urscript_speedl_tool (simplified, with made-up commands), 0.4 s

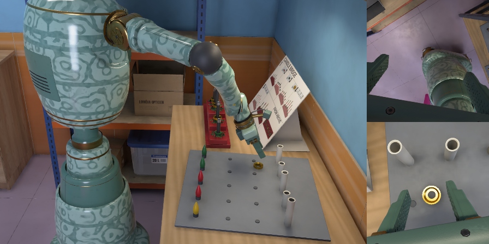R 291 765 1242, 50 87 -1, -2 0 -100, 53. L -297 638 1891, 0 100 0, 73 0 -69, 110. Base. Camera 849, 1 47 88, 100 -1 0

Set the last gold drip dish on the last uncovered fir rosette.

right: speedl(in_tool([-0.015, 0.001, 0.022, 0.00, 0.00, 0.00]), a=5)
right: rq_move(132)
left: speedl(in_tool([0.000, 0.000, 0.000, 0.00, 0.00, 0.00]), a=5)
left: rq_move(0)
set_base([0.000, 0.000, 0.000])
